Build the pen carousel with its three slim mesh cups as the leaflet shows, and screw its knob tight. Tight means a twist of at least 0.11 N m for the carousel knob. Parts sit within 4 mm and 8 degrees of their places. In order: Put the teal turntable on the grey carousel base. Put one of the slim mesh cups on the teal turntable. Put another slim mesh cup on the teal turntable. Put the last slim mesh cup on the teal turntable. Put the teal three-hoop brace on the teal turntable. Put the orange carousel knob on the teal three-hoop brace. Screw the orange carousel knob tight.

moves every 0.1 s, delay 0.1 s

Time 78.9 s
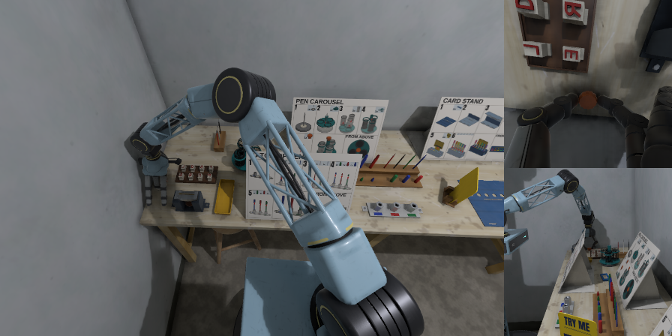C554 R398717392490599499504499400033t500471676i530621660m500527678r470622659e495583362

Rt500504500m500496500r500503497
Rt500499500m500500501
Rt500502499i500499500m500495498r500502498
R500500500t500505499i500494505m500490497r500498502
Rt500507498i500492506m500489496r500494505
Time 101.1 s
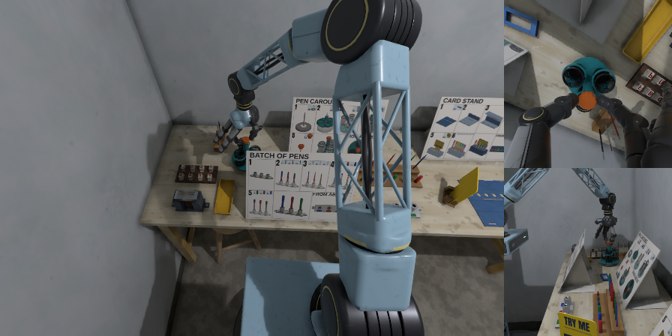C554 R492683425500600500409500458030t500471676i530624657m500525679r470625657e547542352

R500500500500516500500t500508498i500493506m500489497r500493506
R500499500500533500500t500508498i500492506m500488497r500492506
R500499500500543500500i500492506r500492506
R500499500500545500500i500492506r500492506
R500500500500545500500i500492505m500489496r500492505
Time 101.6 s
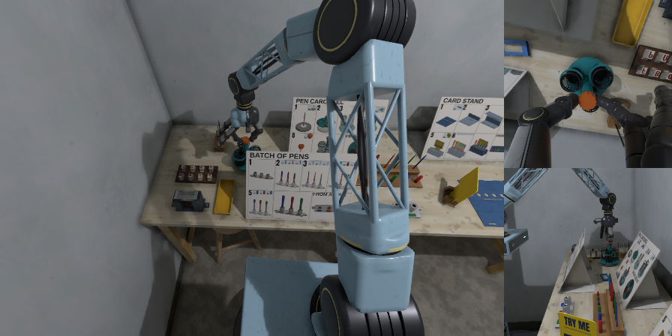C554 R492683425500600500400500497028t500473676i530615665m500524678r470614665e542540350

R501500500500544500500i500492505r500492505
R501500501500544500500i500492505r500492505
R501500501500545500500i500492505r500492505
R501500501500545500500i500493504
R501500500500544499500
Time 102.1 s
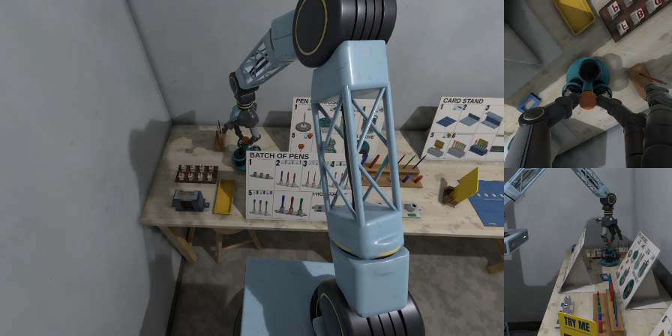C554 R492683425500600500430500571028t500473676i530603673m500524678r470603673e532538347

R501500500500544499500
R501500501500544500500
R501500500501544500500
R501500500501544500500
R501500500500545500500
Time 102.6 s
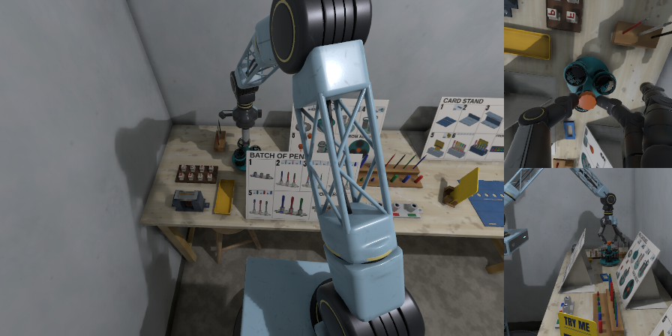C554 R492683425500600500503500600028t500473676i530599675m500524678r470599675e522538343

R501500500500545500500
R501500500500544499500
R501500500500544499500
R501500500500544500500
R502500499500544500500
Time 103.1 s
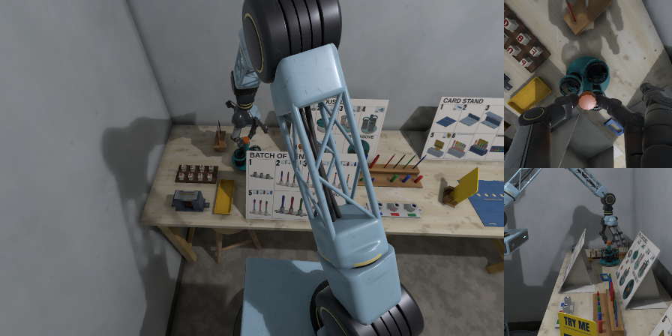C554 R492683425500600500575500566028t500472676i530598675m500524678r470599675e512538339

R502500499500544500500
R502500499500545499500
R501500499500545499500e475506492
R501500499500544499500
R500500499500544500500
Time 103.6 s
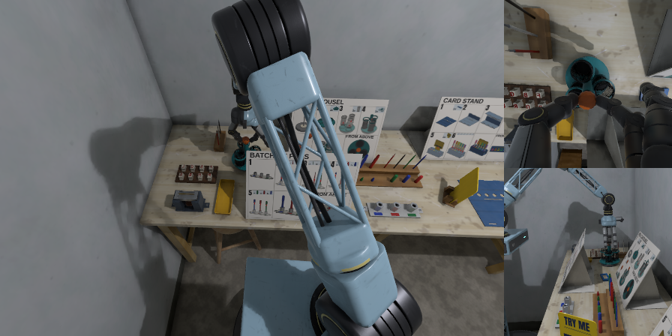C554 R492683425500600500598500481028t500472676i530598675m500523677r470599675e499541335

R501500499500542500500t500507498i500499500m500493498
R501500499500529500500t500503499m500497499
R500500500500513499500t500499500i500501500m500501500
R501500500i500501500
R501500500500500500500t500499500m500501500
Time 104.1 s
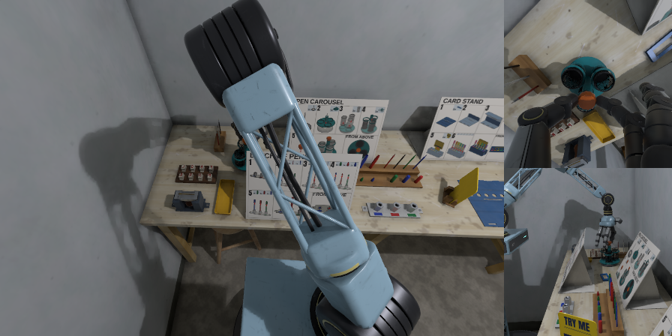C554 R492683425500600500576500436029t500471676i530598675m500524678r470599675e494543333

R500500499500500500500t500499500m500501500
Rt500497500m500503500
R500500500t500494500i500507496m500506500r500507496
Ri500514491m500506500r500514491
Rt500498500i500515490r500514491
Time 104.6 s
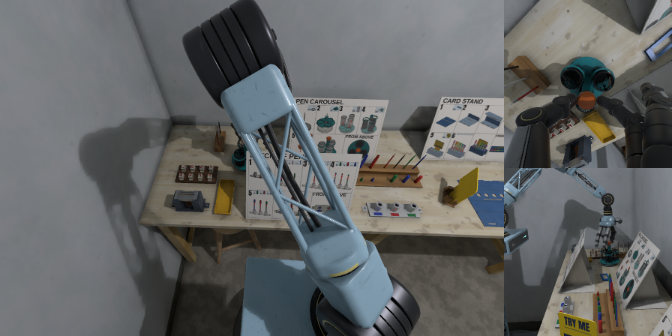C554 R493683424500600500576500435036t500467676i530600675m500527678r470600674e493543333

R500500500500487500500i500515489r500514490
R500500500500469500500i500513490m500501500r500513490
R501500501500458500500i500510493r500510492
R501499501500455500500i500506495
R500500500500455500500r500503497
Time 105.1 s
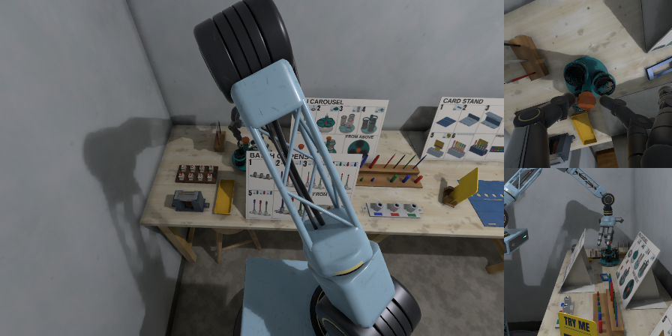C554 R493683425501600500597500475043t500465676i530623658m500531678r470622659e500541335

R500499500500456501500
R500500500500456501500i500501499
R500500500500456500500
R500500500500455500500
R500499500500455500500
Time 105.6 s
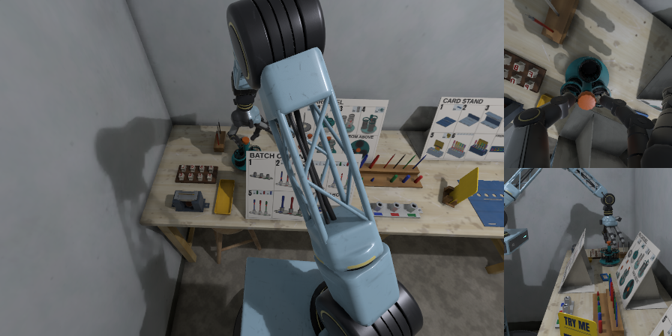C554 R492683425500600500588500547043t500465676i530624657m500531678r470624657e508539338

R500499501500456500500
R499500500500456500500
R499500500499456500500
R500500500499456500500
R500500501500456501500
